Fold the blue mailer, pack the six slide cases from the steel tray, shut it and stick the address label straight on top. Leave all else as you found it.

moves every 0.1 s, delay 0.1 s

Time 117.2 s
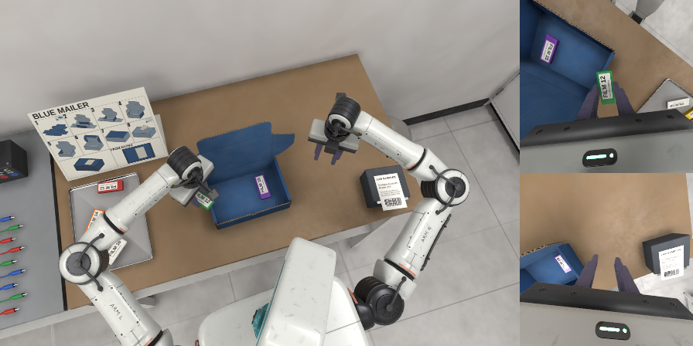C569 R554760363500600500596500470040e615713324 L464769336500600499439499421033e412709282

L554503523501531499500
L547509521501528500500
L538517517501522500500
L524530511501514500500
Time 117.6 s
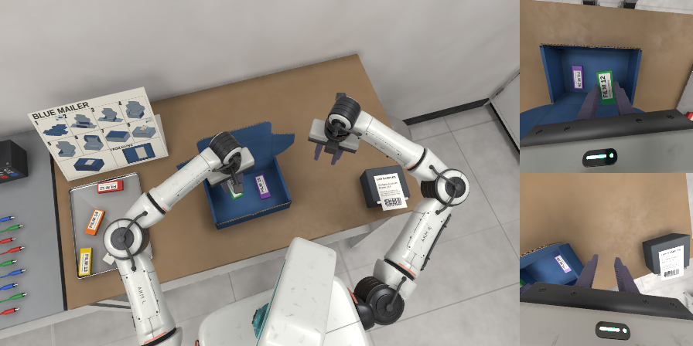C569 R554760363500600500596500470040e615713324 L487771345500600499410500457033e433711294

L511541506501507499500
L503545502501502499500
L500542500
L499530500
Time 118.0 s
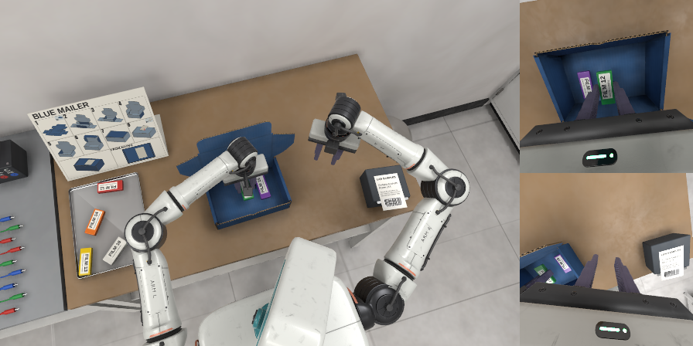C569 R554760363500600500596500470040e615713324 L494787348500600500405500470033e438720298

L499519500
L500509500
hold
hold
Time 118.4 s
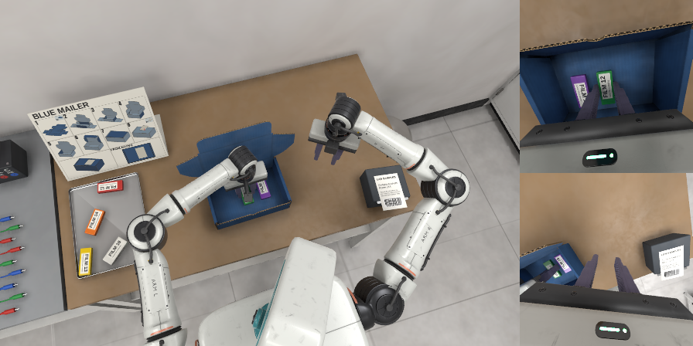C569 R554760363500600500596500470040e615713324 L494796348500600500405500469033e437725298

L500500500500500500515
hold
hold
hold
hold
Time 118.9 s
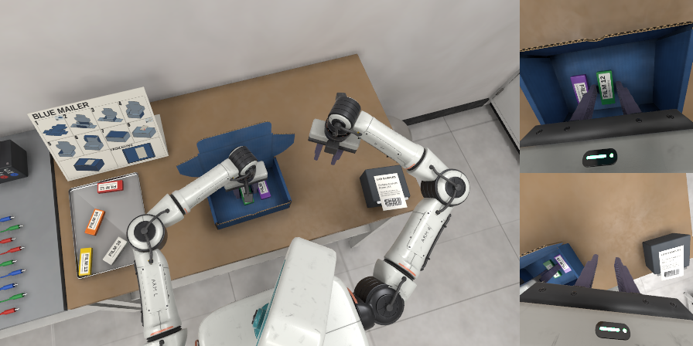C569 R554760363500600500596500470040e615713324 L494796348500600500405500469048e437725298

hold
L499485500
L499460500
L497444499500498500500e500468495
L492446496500495501500
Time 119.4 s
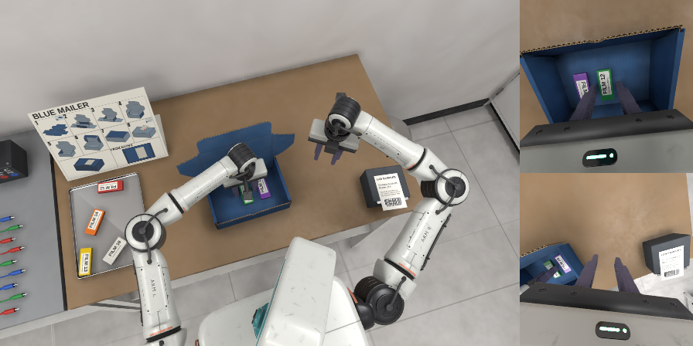C569 R554760363500600500596500470040e615713324 L493789348500600500405500469048e437721298

L481459490500489500500
L466476483499480500500
L453488478499473500500
L447495475500469500500
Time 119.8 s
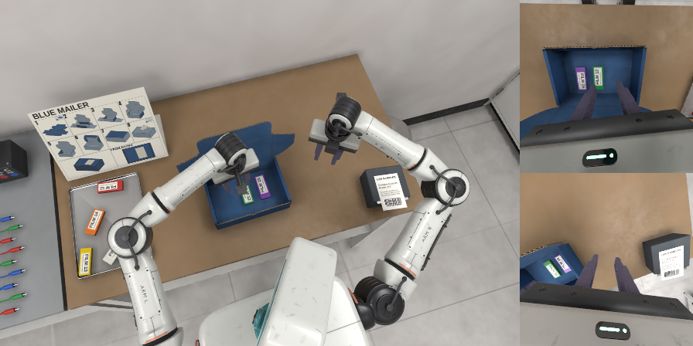C569 R554760363500600500596500470040e615713324 L485770344500600501412500453048e430710293

L445499473500468500500
L445500473499468500500
L446500473499467500500
L448500474499467500500e465499462
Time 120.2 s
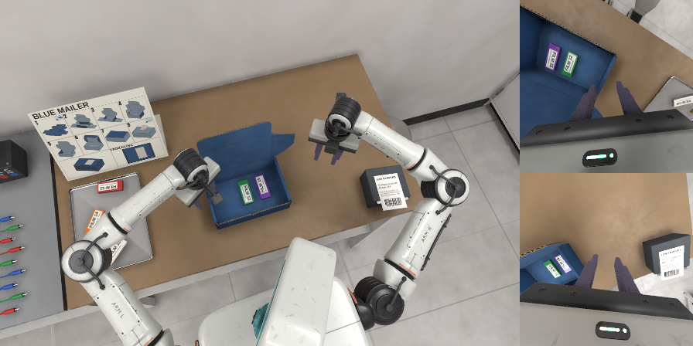C569 R554760363500600500596500470040e615713324 L461769333500600501443501418048e409709279

L450500475499467500500e470499462
L451500477499467500500e473502462
L453501478499468500500e477504464
L455501478499468500500e480505464
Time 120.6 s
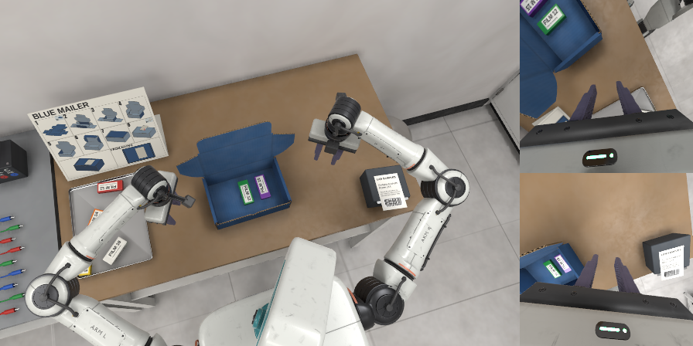C569 R554760363500600500596500470040e615713324 L439769322500600501489501401048e394710262

L456501478499467500500e483506465
L457501479499467501500e486506467
L457501480499468501500
L458501480500468500500
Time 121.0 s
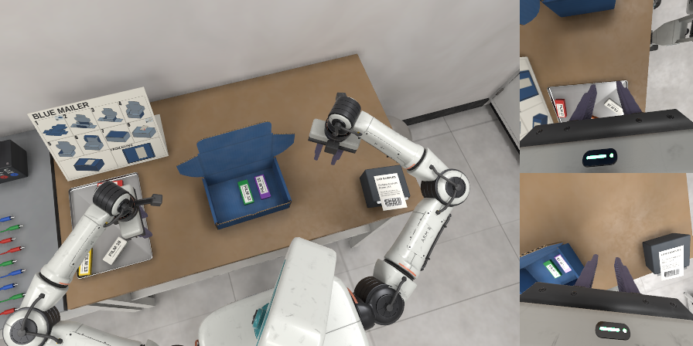C569 R554760363500600500596500470040e615713324 L420769313500600500538500408048e386712246

L459502480500469500500
L460504480499470501500
L466511483499475501500
L475521488500481500500
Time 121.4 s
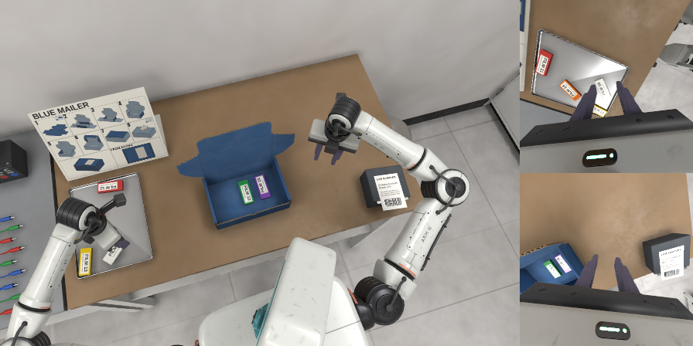C569 R554760363500600500596500470040e615713324 L402770304500600500576500435048e382717233

L484529493500488500500
L493534497500494501500
L498529499
L500516500
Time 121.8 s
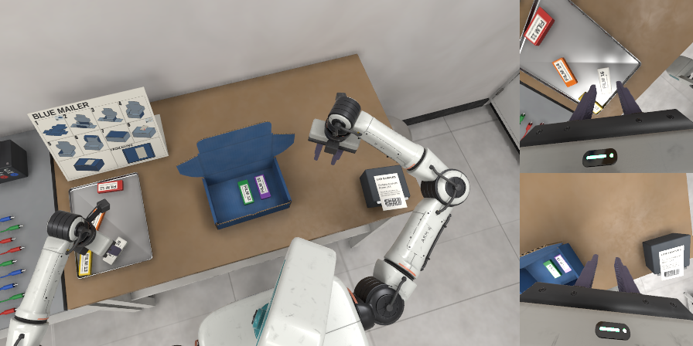C569 R554760363500600500596500470040e615713324 L394782300500600500588500452048e381722227

L500506500
hold
hold
hold
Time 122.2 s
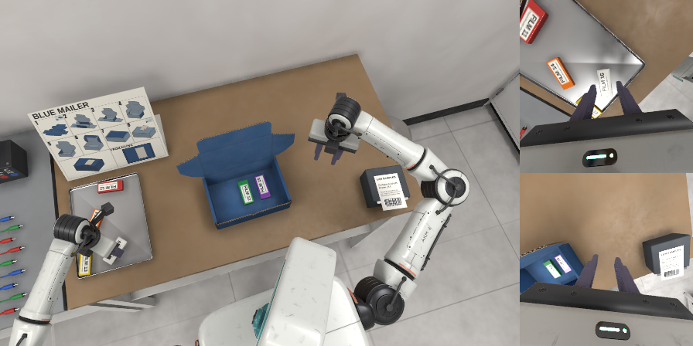C569 R554760363500600500596500470040e615713324 L394786300500600500588500452048e381723226

hold
hold
hold
L500499500
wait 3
L500513500
L500524500e500503501
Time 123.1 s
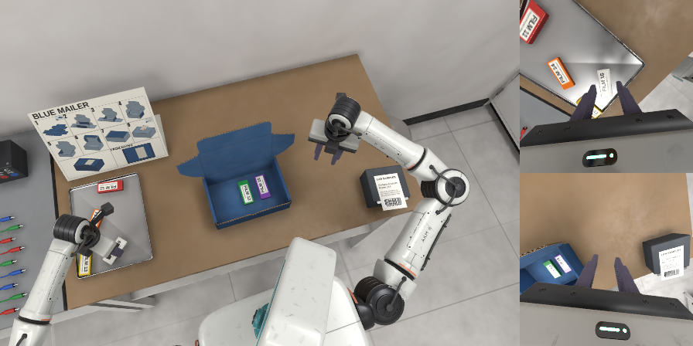C569 R554760363500600500596500470040e615713324 L394786300500600500588500452048e381723226

L500525500e500502501
L500517501
L500510500
hold
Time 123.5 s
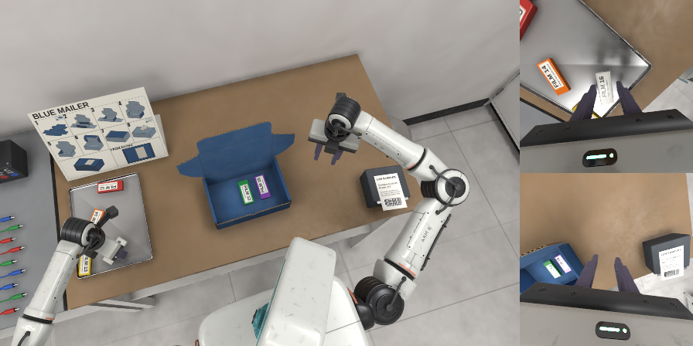C569 R554760363500600500596500470040e615713324 L394795301500600500588500452048e381724227

hold
hold
L500499500500500500480
hold
hold
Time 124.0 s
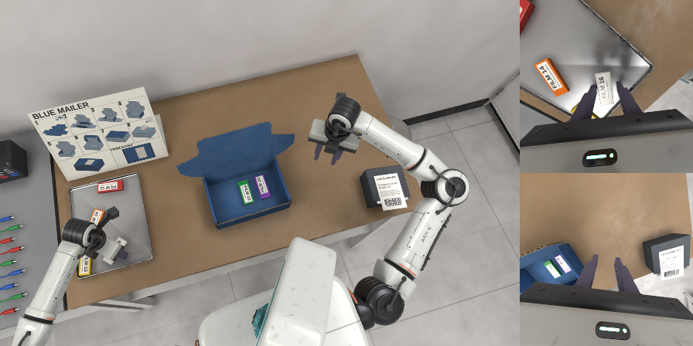C569 R554760363500600500596500470040e615713324 L394796300500600500588500452048e381725227

hold
hold
L500500500500500500492
L500490500
L500470500
